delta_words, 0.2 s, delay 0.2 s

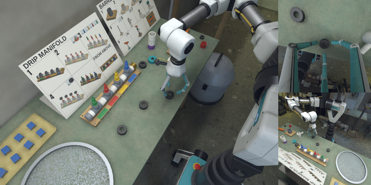R 155 782 557, 0 100 0, 72 0 69, 56, tips 0 -34 199, 29 17 199, -30 17 200. Base. Camera 827, 1 82 57, 100 -1 0

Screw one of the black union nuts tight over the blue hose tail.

R down 17 near 2 tipaway 0 open 1t500500500i500499500m500500500 B500500500
